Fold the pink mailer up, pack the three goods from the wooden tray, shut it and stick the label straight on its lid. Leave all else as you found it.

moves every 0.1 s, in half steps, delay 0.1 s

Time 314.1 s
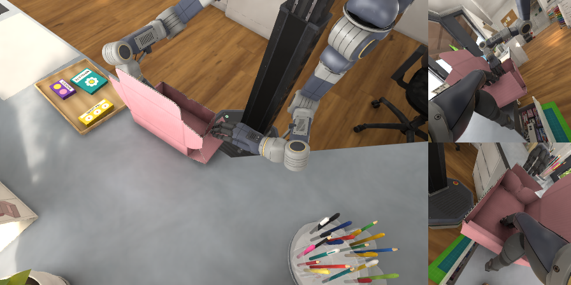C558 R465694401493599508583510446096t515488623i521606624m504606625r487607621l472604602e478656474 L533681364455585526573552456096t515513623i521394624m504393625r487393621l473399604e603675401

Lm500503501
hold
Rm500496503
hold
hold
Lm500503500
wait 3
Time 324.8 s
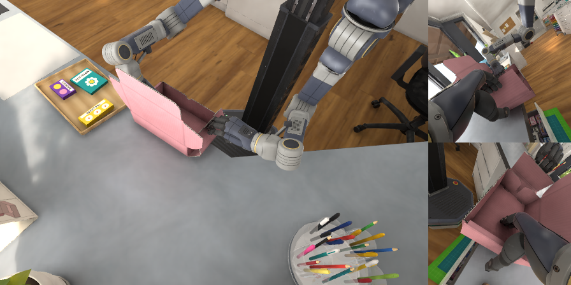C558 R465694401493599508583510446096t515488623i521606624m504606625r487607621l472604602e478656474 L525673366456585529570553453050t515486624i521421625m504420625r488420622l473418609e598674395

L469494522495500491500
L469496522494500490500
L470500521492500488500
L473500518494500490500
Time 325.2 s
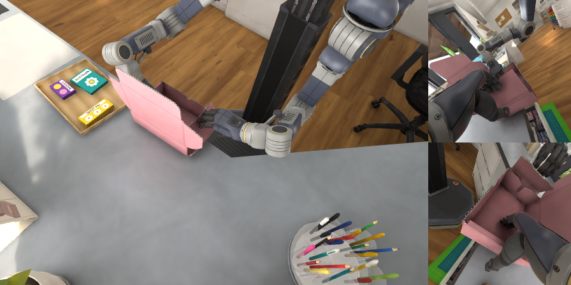C558 R465694401493599508583510446096t515488623i521606624m504606625r487607621l472604602e478656474 L518672371464590524575543450050t515486624i521421625m504420625r488420622l473418609e596674394

L475500517492500491500
L478502514491500489500
L481506512492500488500
L481508512494500490500i500499501
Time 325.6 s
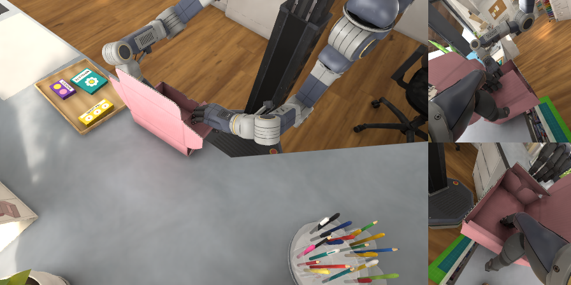C558 R465694401493599508583510446096t515488623i521606624m504607625r487607621l472604602e478656474 L514673373471594519578535448050t515486624i521421625m504420625r488420622l473418609e593674392

L481508512492500491500
L485508510492500488500
L490510506491500487500
L491510505491500487500
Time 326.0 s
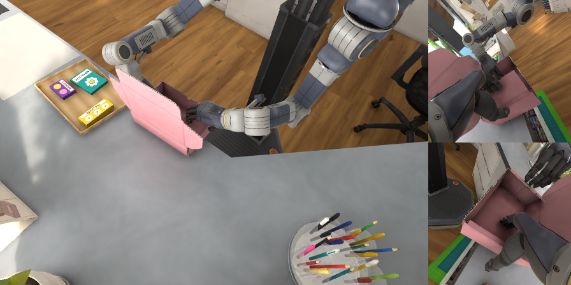C558 R465694401493599508583510446096t515488623i521606624m504607625r487607621l472604602e478656474 L511675375481597513581523446050t515486624i521420626m504420625r488420622l473418609e590673391

L493512504491500487500
L495516504491500487500i500500499
Rm500496503 L497518503491500487500
L498512501493500492500
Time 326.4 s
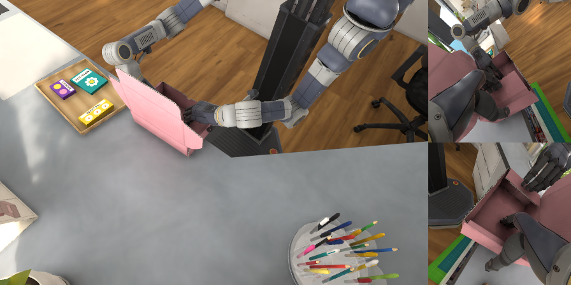C558 R465694401493599508583510446096t515488623i521606624m504607625r487607621l472604602e478656474 L510678376490599507582512445050t515486624i521421625m504420625r488420622l473418609e587672389

L501506502497500497500
hold
hold
L500500500m500501501
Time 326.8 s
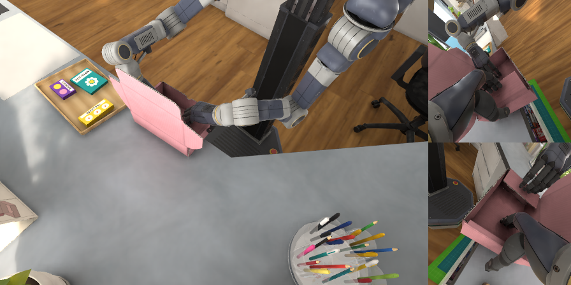C558 R465694401494599508583510446096t515488623i521606624m504607625r487607621l472604602e478656474 L510679376491599506582511444050t515486624i521421625m504421625r488420622l473418609e587672390

hold
hold
hold
hold
hold
Rm499495502
hold
hold
hold
hold
hold
Lm500499500
hold
Rm499496503
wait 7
Rm500495502
hold
Lm500500499
hold
hold
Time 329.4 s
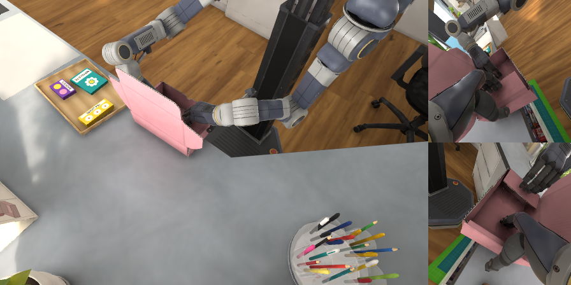C558 R465694401494599508583510446096t515488623i521606624m504606625r487607621l472604602e478656474 L510679376491599506582511444050t515486624i521421625m504420625r488420622l473418609e587672390

hold
Lm500500501
hold
hold
Lm500500501
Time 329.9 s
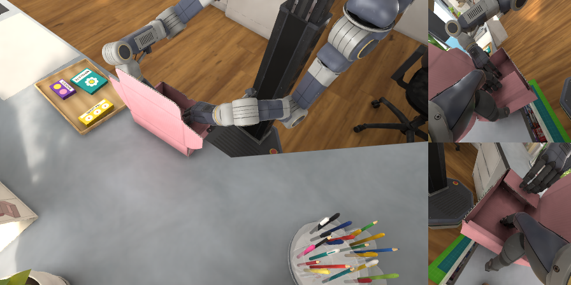C558 R465694401493599508583510446096t515488623i521606624m504606625r487607621l472604602e478656474 L510679376491599506582511444050t515486624i521420625m504421625r488420622l473418609e587672389

hold
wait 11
Lm500501500
hold
Rm499496503 L500510500499500498500
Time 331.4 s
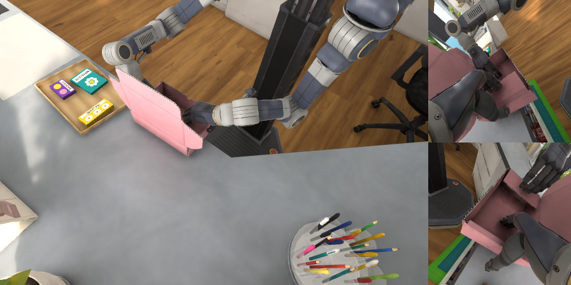C558 R465694401494599508583510446096t515488623i521606624m504606625r487607621l472604602e478656474 L510679376491599506582511444050t515486624i521420625m504421625r488420622l473418609e587672390

L500520503498500494500
L501528502496500493500
L504528499498500494500
Rm499496502 L507526496496500495500
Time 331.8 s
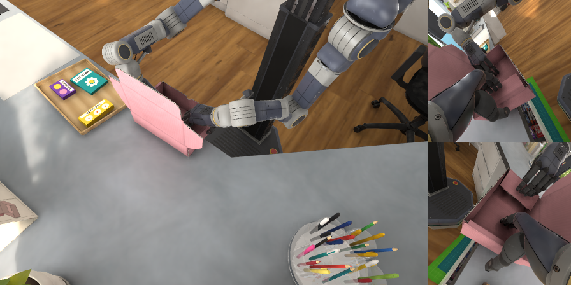C558 R465694401494599508583510446096t515488623i521606624m504607626r487607621l472604602e478656474 L510684376495600504583507444050t515486624i521420625m504421625r488420622l473418609e588672390

L509526495496500495500
L510526494
L512528492
L509522495
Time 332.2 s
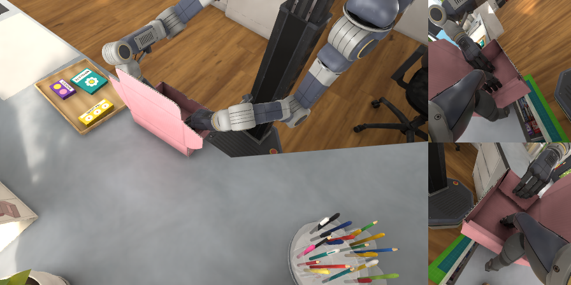C558 R465694401494599508583510446096t515488623i521606624m504607625r487607621l472604602e478656474 L512689374496600502583504444050t515486624i521420625m504421625r488420622l473418609e591673391

hold
Lm500500499
Rm500495502 Li500501501
hold
Lm500501500
Lt500496500i500501500m500499501r500504500l500504500
L502502499t500495500r500505500l500505500
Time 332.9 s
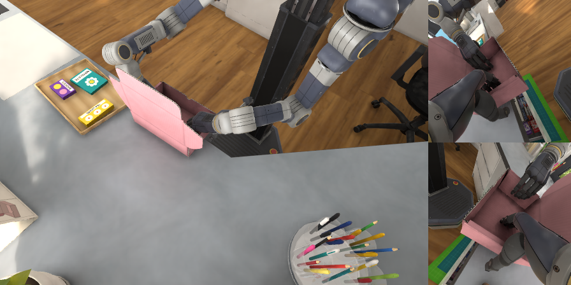C558 R465694401494599508583510446096t515488623i521606624m504607625r487607621l472604602e478656474 L513690374496600502583504444050t515484624i521420626m504419625r488422622l472421609e592673392

Lt500495500i500500499r500505500
Lt500496500r500499500l500505500
L502502499t500496500r500499500l500505500
Ll500505500
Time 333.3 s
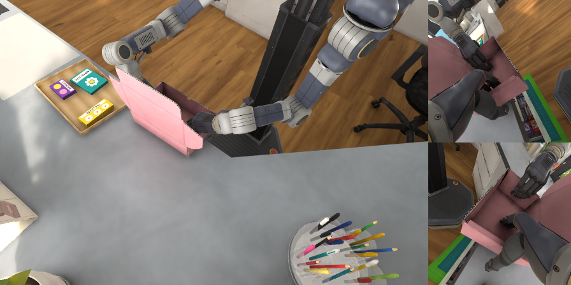C558 R465694401494599508583510446096t515488623i521606624m504607625r487607621l472604602e478656474 L513691374496600502583504444045t515479624i521419625m504419625r487421622l472427609e592673392

Lt500497500l500505500
Lt500497500l501500500
Lt500497500l500499500
L503500497t500497500l500499500
Rm499495503 Lt500497500
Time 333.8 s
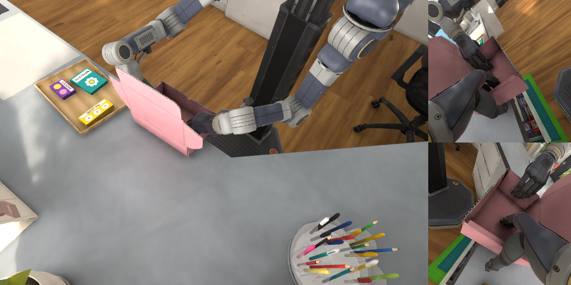C558 R465694401494599508583510446096t515488623i521606624m504607625r487607621l472604602e478656474 L513691374497600502583504444042t515476624i521419625m504419625r487421622l473427609e592673392

Lt500497500
Lt500497500
Lt500497500
Lt500497500
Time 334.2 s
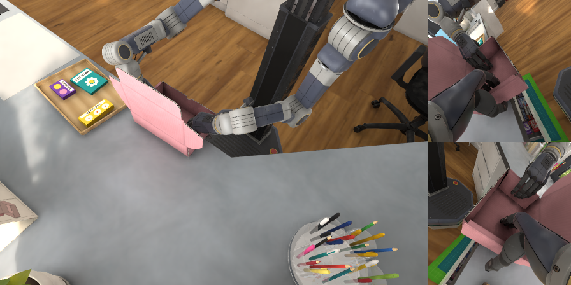C558 R465694401494599508583510446096t515488623i521606624m504607625r487607621l472604602e478656474 L513691374497600502583504444038t515472624i521419625m504418626r487421622l472427609e592673392

Lt500497500
Lt499497500
L502502499
L503500497t500498500
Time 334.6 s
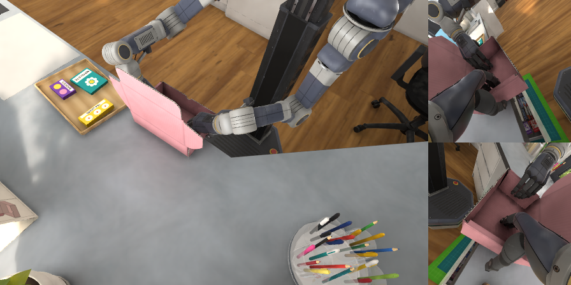C558 R465694401494599508583510446096t515488623i521606624m504607625r487607621l472604602e478656474 L513691374496600502583504444035t515468624i521419625m504418626r487421622l472427609e592673392

Lt500497500
hold
Rm500494503 Lt500497500
Lt500497500
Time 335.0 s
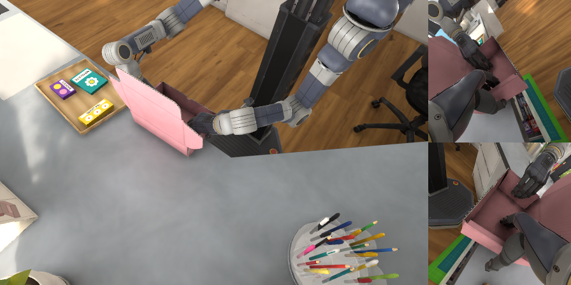C558 R465694401494599508583510446096t515488623i521606624m504607625r487607621l472604602e478656474 L513691374497600502583504444032t515465624i521419625m504418626r487421622l472427609e592673392

hold
Lt500497500
Lt500497500
Rm500494502
Lt500497498i500503500m500502499l500496500
Lt501486494i500509500m500505499r500502499
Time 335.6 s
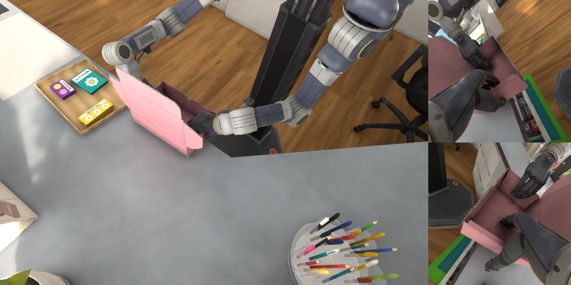C558 R465694401494599508583510446096t515488623i521606624m504606625r487607621l472604602e478656474 L513691374497600502583504444028t515462625i521419625m504418626r487421622l472426609e592673392

Lt503476488i499515498m500508498r500504499
L500500500t503474487i499516497m500509498r500504499l500500499
Lt503476488i499513497r500503500l500501500
Lt503477489i500513498r500503500l500502500
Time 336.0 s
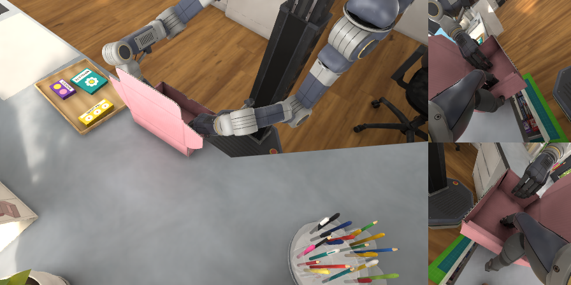C558 R465694401493599508583510446096t515488623i521606624m504606625r487607621l472604602e478656474 L514691373497600502583504444017t516457622i521425625m504424624r487424621l473423609e592673392

Rt500499500m499495503 Ll500501500
Rm499496503 Lr500503500
L497498503500500500500
Rt501501500 Lr500503500l500499500
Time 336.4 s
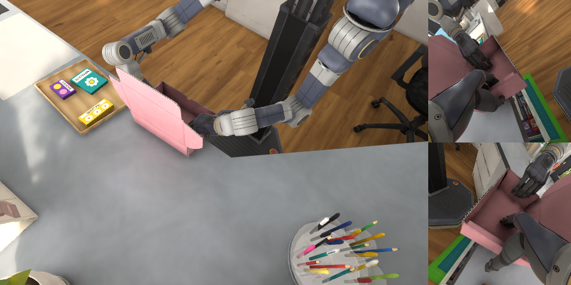C558 R465694401493599508583510446096t515487622i521606624m504606625r487607621l472604602e478656474 L514691373497600502583504444017t516456622i521425625m504424624r487425621l473425609e592673392

hold
Lr500504499
Lt502478489
Rm499496502 Ll500501500
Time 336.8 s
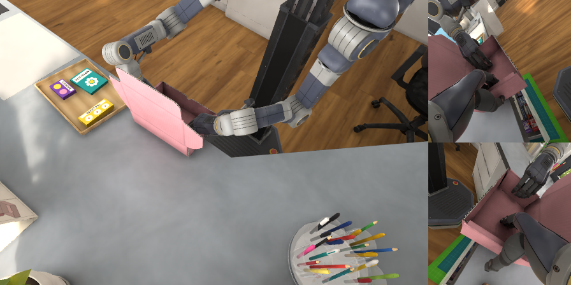C558 R465694401493599508583510446096t516488622i521606624m504606625r487607621l472604602e478656474 L514691373497600502583504444016t516456622i521426625m504425624r487426621l473424609e592673392

Rt499500501
hold
hold
Ll500499500
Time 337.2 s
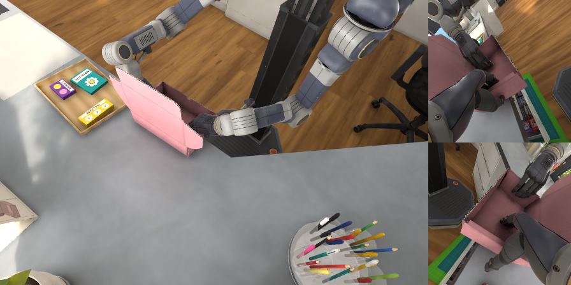C558 R465694401493599508583510446096t515487623i521606624m504606625r487607621l472604602e478656474 L514691373497600502583504444016t515456622i521426625m504425624r487426621l473424609e592673392

L495498504501500502500
Rt501501500 L498496504504500507500t502479490
L500496503506500510500m500503500
L498496501508500512500t503477489i499512497m500504499l500502500
L498496501509500513500m500504499
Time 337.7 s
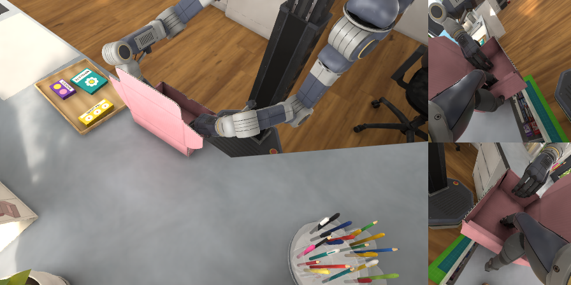C558 R465694401494599508584510446096t515488623i521606624m504606625r487607621l472604602e478656474 L514691373491599506583511445014t515456622i521427625m504426624r487427621l473424609e594674393

L498496501508500515500t503478490m500504499
L497494503508500515500t502479490i500512497m500504499r501503500l500502500
L497494503509500513500r501503500
L497494503506500510500m500504499r500503500l500502500
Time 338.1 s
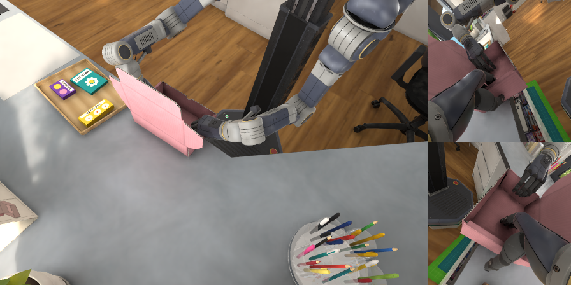C558 R465694401493599508583510446096t516488623i521606624m504606625r487607621l472604602e478656474 L515691373482598512582521446010t515454622i521429624m504428624r488428621l473427609e597674395

L497492503504502507500r500504499
Rt499501500 L495492504t503479490l500502500
Rt499502500
Rt500504500m499497502 Li500510498
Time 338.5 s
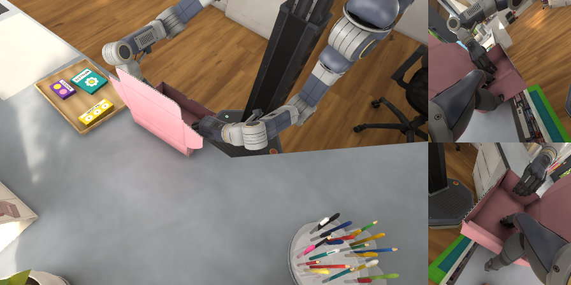C558 R465694401493599508583510446096t515489623i521606624m504606625r487607621l472604602e478656474 L515691373481597513581524446008t515453622i521431624m504429624r488429621l473428609e598674395

Lm501503500
Li500510498l500502500
Lt502479490r500503500
Li499510497m500503499
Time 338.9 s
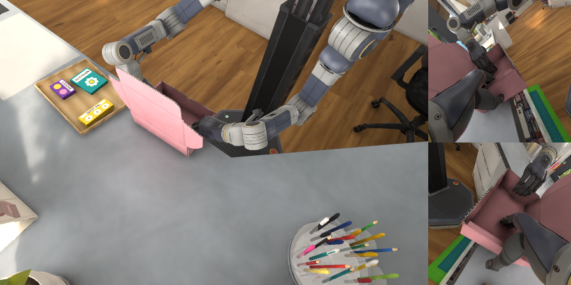C558 R465694401493599508583510446096t515492623i521606624m504606625r487607621l472604602e478656474 L515691373480597514581524446006t515453622i521432624m505431624r488430621l473428609e598674395

Rm500498502 Lt502478490
Li500510497m500503499r500503499l500502500
Lt502478490r500503499
hold
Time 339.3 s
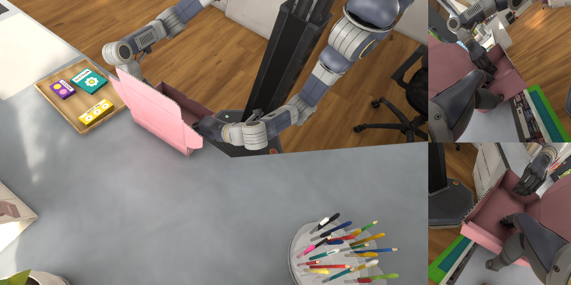C558 R465694401493599508583510446096t515492623i521606624m504606625r487607621l472604602e478656474 L515691373480597514581524446005t515452623i521433624m504432624r488432621l473429609e597674395

Lt503477489
hold
Rm499499502
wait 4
Ll501502500
hold
hold
Rt501500500m499500502
Ll500501500
Lt502478489
hold
Rt500499501
Rt499497501
Rt499497500
Rt499498500
